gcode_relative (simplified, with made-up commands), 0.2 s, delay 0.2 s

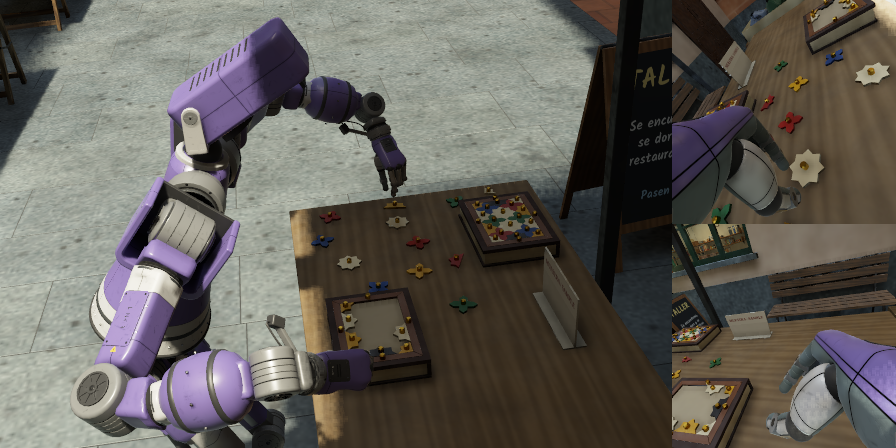R 335 -346 212, -5 71 -71, 100 6 0, 15, tips 15 26 124, 15 68 125, 6 44 74, -10 40 66. L 411 505 83, 1 -1 -100, -51 86 -1, 12, tips 15 -27 125, 15 -66 125, 6 -43 74, -10 -41 66. Base. Camera 438 -1413 1135, -8 85 -51, 100 4 -9

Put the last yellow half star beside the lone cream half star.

T1 G91 G1 X0.0 Y0.0 Z0.0 A0.0 B0.0 C0.0 S14.4
T2 G91 G1 X2.9 Y12.2 Z-10.7 A0.0 B-0.1 C0.3 S12.0
